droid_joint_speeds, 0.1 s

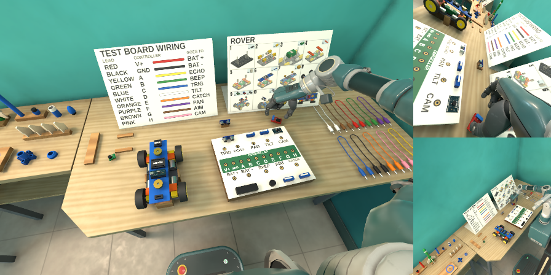R joints 87 63 -107 66 136 -61 -81, 558 -370 830, -2 1 -100, 38 92 0, 37, tips 15 11 124, 15 83 125, 6 43 74, -10 40 66, -21 39 60. Torso joints 645. Base. Head -10 54. Camera 125 -18 1356, 57 -9 -81, -17 -99 0

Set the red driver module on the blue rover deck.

[-0.11, -0.06, -0.04, -0.16, 0.16, 0.08, -0.04, 0.62, 0.000, 0.000, 0.000, 0.000, 0.000, 0.000, 0.000, 0.000, 0.000, 0.000, 0.000, 0.000, 0.000, 0.000, 0.000, -0.005, 0.000, 0.000, 0.00, 0.00, 0.00]
